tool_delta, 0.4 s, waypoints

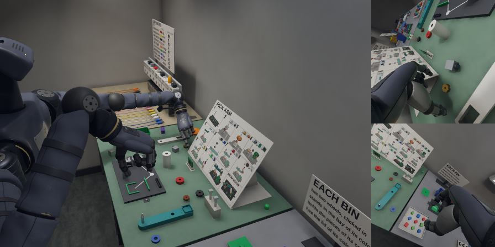R -110 424 561, 0 100 0, 93 0 37, 23, tips 14 21 124, 15 74 125, 6 43 74, -10 40 66, -21 39 59. L 15 741 1233, 30 95 2, -6 0 100, 57, tips 15 3 125, 15 -96 126, 6 -44 74, -10 -40 66, -22 -39 59. Base. Camera 788, 1 47 88, 100 -1 0

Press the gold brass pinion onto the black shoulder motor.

R500500500500500500501t500500500i500500500m500500499r500500500l500500500 L500500500500500500475t501482482i501520482m500500500r500500499l500500500 B500500500
